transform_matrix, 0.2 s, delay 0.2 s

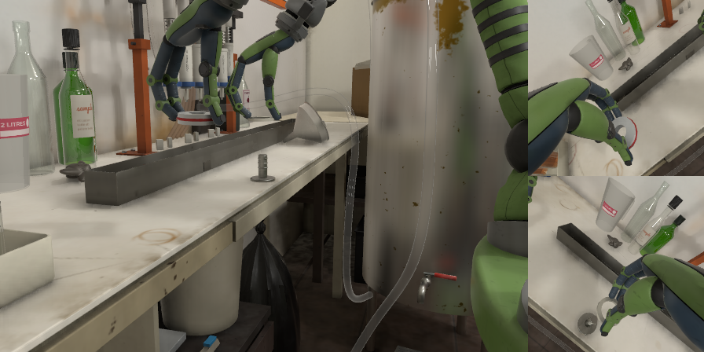R 571 -52 677, 0 0 -100, 98 20 0, 41, tips 15 12 147, 23 67 143, 6 69 144. L 571 218 691, 3 -1 -100, -98 18 -3, 55, tips 15 -5 146, 23 -76 144, 6 -75 143. Camera 273 809 727, 32 -93 -19, -95 -32 0
right matrix: -0.200 0.980 -0.002 0.571 0.980 0.200 -0.003 -0.052 -0.003 -0.003 -1.000 0.677; gripper: 0.041; thumb: 0.015 0.012 0.147; index: 0.023 0.067 0.143; middle: 0.006 0.069 0.144
left matrix: -0.182 -0.983 0.025 0.571 -0.983 0.182 -0.007 0.218 0.002 -0.026 -1.000 0.691; gripper: 0.055; thumb: 0.015 -0.005 0.146; index: 0.023 -0.076 0.144; middle: 0.006 -0.075 0.143

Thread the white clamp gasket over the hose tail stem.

right matrix: -0.200 0.980 -0.002 0.569 0.980 0.200 -0.002 -0.050 -0.001 -0.002 -1.000 0.659; gripper: 0.027; thumb: 0.015 0.017 0.147; index: 0.023 0.065 0.144; middle: 0.006 0.066 0.143
left gripper: 0.040; thumb: 0.015 -0.010 0.147; index: 0.023 -0.071 0.143
